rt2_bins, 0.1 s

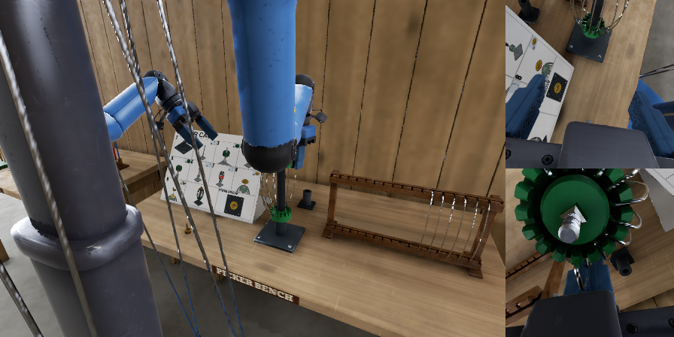R 432 -184 984, 0 0 -100, 43 90 0, 6. L 354 83 1057, 6 -67 -74, -100 -9 0, 94. Base. Camera -331 -381 1309, 84 38 -40, 40 -92 -3

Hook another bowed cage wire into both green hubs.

0 128 129 127 127 127 126 255 128 128 128 128 128 128 0 128 128 128
